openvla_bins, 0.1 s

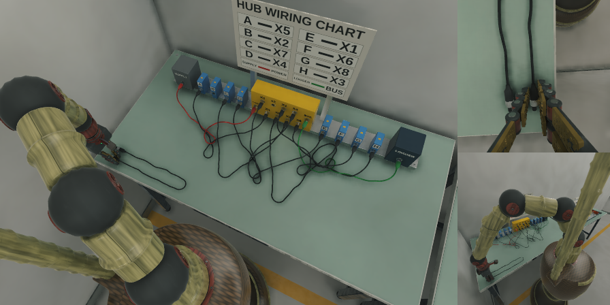R -458 20 1218, 9 45 89, -46 81 -37, 14. Base. Camera 1923, -9 -45 -89

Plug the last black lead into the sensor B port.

128 128 128 128 128 128 15 128 128 128
